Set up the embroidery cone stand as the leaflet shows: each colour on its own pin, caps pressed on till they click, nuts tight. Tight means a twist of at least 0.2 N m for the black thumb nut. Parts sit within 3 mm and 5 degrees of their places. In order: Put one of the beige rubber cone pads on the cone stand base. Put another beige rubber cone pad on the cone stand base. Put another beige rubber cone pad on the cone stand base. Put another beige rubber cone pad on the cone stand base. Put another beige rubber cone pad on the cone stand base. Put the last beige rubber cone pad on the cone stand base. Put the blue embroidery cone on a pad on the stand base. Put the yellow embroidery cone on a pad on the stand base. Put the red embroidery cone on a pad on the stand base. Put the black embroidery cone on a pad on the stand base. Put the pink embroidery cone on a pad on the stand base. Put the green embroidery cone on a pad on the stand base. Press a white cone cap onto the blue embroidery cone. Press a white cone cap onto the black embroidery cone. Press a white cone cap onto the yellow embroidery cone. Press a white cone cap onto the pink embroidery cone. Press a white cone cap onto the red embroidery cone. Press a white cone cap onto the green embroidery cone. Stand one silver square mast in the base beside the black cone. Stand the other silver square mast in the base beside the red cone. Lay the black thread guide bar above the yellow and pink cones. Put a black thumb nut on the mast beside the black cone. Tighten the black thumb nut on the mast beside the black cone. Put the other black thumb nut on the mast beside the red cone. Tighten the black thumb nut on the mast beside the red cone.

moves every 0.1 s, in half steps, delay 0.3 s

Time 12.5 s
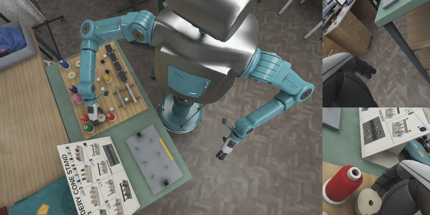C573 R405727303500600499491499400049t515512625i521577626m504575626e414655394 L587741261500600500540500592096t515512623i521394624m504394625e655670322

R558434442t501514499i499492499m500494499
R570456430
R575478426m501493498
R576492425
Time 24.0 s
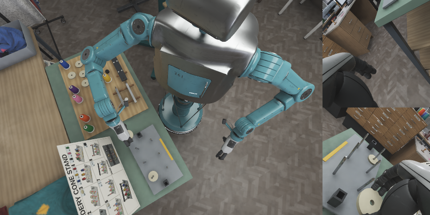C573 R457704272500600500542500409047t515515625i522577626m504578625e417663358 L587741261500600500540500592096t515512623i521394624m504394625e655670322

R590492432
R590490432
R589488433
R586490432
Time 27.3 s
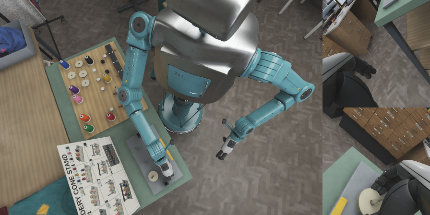C573 R507730233500600500539500408050t515513625i522579626m503579625e461674318 L587741261500600500540500592096t515512623i521394624m504394625e655670322

R500432500500502500500t500493500m501507500
R498426501500506500500
R486422513503518501500i499501500
R470424526503530501500m500501500
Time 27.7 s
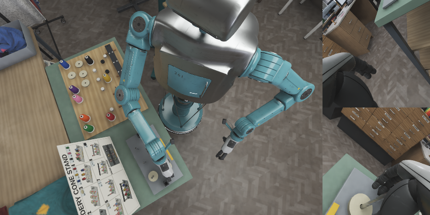C573 R506720234500600500539500408061t515509625i522585626m503585625e458672317 L587741261500600500540500592096t515512623i521394624m504394625e655670322

R450444546500538500500
R436468563500538500500e441510541
R425492572500536500500e436516554
R419506575501534502500
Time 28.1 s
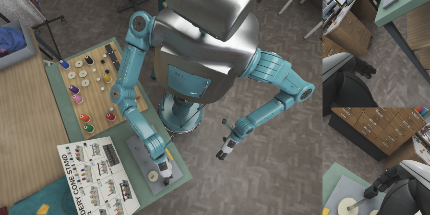C573 R504704236500600501527501404069t515504625i521589626m504589625e453668316 L587741261500600500540500592096t515512623i521394624m504394625e655670322

R415514576503534501500
R415514576502534499500
R416514578502534499500
R417512580503534501500
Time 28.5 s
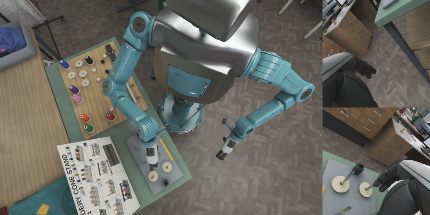C573 R489700251500600499501499400070t515504625i521589626m504589625e441671328 L587741261500600500540500592096t515512623i521394624m504394625e655670322

R415512581503532501500e451496583
R415510581503532501500e452488584
R414510579501534502500e455482587
R416512578500534500500
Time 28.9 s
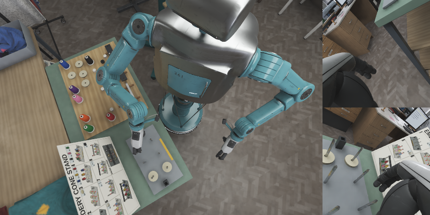C573 R471702267500600500476500403070t515504625i521589626m504589625e430674344 L587741261500600500540500592096t515512623i521394624m504394625e655670322

R418512577502534499500
R419512579503532501500
R417514580501532502500
R417514580501534502500
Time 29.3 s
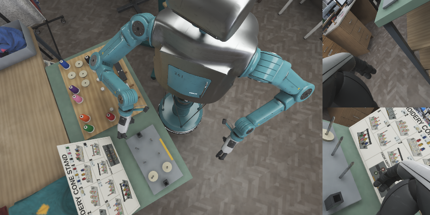C573 R453704284500600499453500412070t515504625i521589626m504589625e421671363 L587741261500600500540500592096t515512623i521394624m504394625e655670322

R416514578500534500500
R416514578502532499500
R416512578502532499500
R418510577501534502500
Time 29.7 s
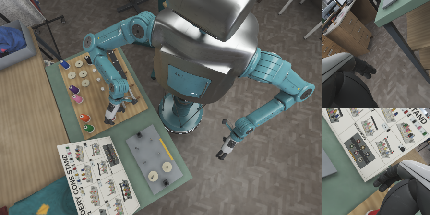C573 R436707301500600500433500426070t515504625i521589626m504589625e415661383 L587741261500600500540500592096t515512623i521394624m504394625e655670322

R418510577501534502500
R418510577500532500500
R417510575500532500500
R417512575500534500500e507426512
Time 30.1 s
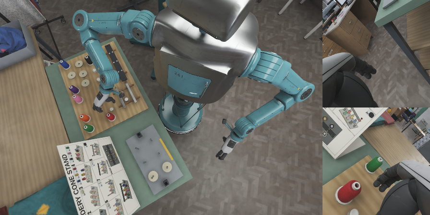C573 R418710317500600500417500444070t515504625i521589626m504589625e411641396 L587741262500600500540500592096t515512623i521394624m504394625e655670322

R417510575500534500500e510442509
R415506574500534500500
R417508575503534501500
R419508575501532502500
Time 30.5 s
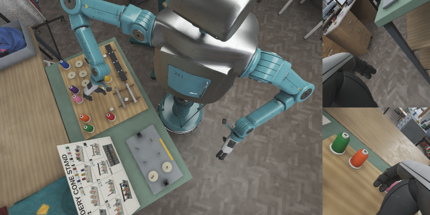C573 R401712334500600500406500465070t515504625i521589626m504589625e411620400 L587741261500600500540500592096t515512623i521394624m504394625e655670322

R419510575500532500500
R421508569500532500500
R437506556501524502500
R456504539501516502500
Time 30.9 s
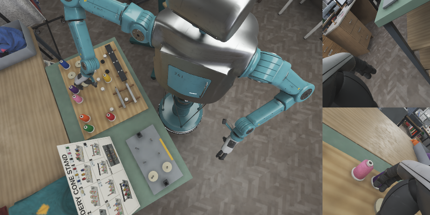C573 R384714350500600500401500489070t515504625i521589626m504589625e413611401 L587741261500600500540500592096t515512623i521394624m504394625e655670322

R477502521
R492500506500504500500
hold
hold
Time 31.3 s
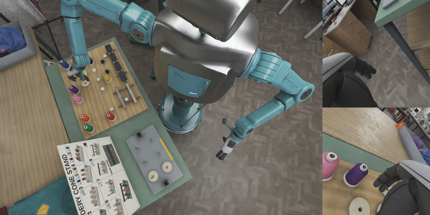C573 R371715361500600500400500506070t515504625i521589626m504589625e414610401 L587741261500600500540500592096t515512623i521394624m504394625e655670322

hold
hold
hold
R502502499
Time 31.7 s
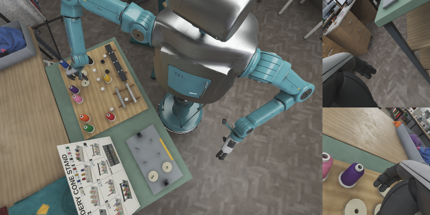C573 R369715363500600500400500509070t515504625i521589626m504589625e414610401 L587741261500600500540500592096t515512623i521394624m504394625e655670322

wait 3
R499516503
R498536505
R498556505
R497564503
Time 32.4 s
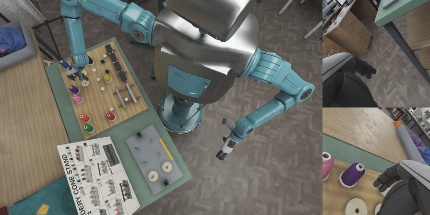C573 R369716363500600500400500509070t515504625i521589626m504589625e414610401 L587741261500600500540500592096t515512623i521394624m504394625e655670322

R499556503
R501540502
R500520500
R500506500
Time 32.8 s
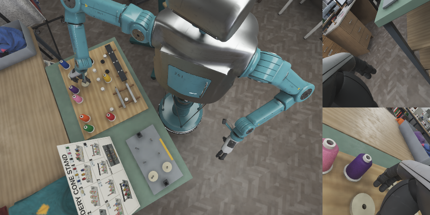C573 R369726363500600500400500509070t515504625i521589626m504589625e412620401 L587741261500600500540500592096t515512623i521394624m504394625e655670322

hold
hold
R500504500t500501499m500497500
R500506500501500502500t500507499i500494499m500491500
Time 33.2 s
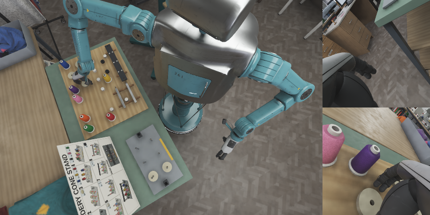C573 R369731364500600500400500509070t515504625i521589626m504589625e411625401 L587741261500600500540500592096t515512623i521394624m504394625e655670322

R502506499t500511500i500490500m500488501
Rt500513500i500489500m500488500
Rt500513500i500489500m500489500
R500504500t501511500i500495500m500494500
R498486501t501511500i500495500m500495500
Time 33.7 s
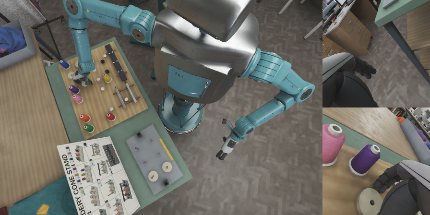C573 R369731363499600500400499509062t515507624i521584625m504584625e411625401 L587741261500600500540500592096t515512623i521394624m504394625e655670322

R500464500500498500500t501503500i500497499m500499499
R508432492500492500500t500505499i500493498m500497498
R520414480500484500500t500510499i500492498m500496498
R537418460500482500500
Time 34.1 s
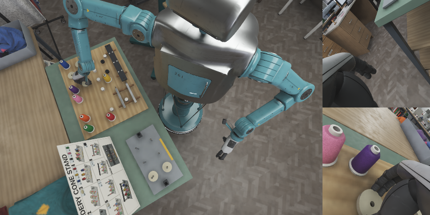C573 R369730364499600500400499509049t515513625i521576626m504577626e411624401 L587741261500600500540500592096t515512623i521394624m504394625e655670322

R553436442502482499500t501513499i500493500m500496500
R563460429502482499500
R566480421499482498500i500492499m501495500
R569490418499484498500
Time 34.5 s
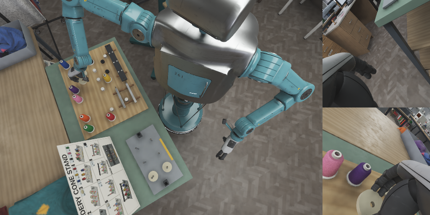C573 R373715359499600500400499499048t514512624i521574625m504576625e414610401 L587741261500600500540500592096t515512623i521394624m504394625e655670322

R569492418500484500500
R571494417500484500500
R572494414499484498500
R572494416499484498500
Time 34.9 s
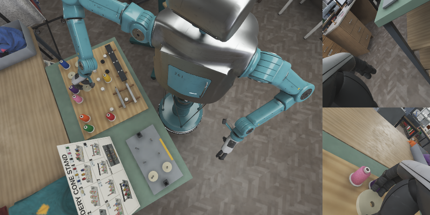C573 R387709343499600500401499487047t515512624i522574625m504575626e413612401 L587741261500600500540500592096t515512623i521394624m504394625e655670322

R571494419500484500500
R571492419500486500500
R572492416500486500500
R574492415500484500500
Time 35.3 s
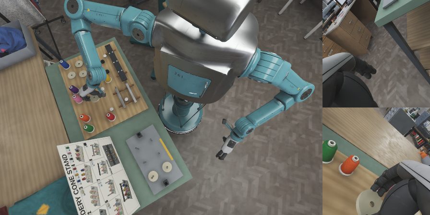C573 R402707325500600501403500475047t515512625i522574625m504575626e410632398 L587741261500600500540500592096t515512623i521394624m504394625e655670322

R572492416500484500500
R571492417500484500500
R571492417500484500500
R571494419500484500500
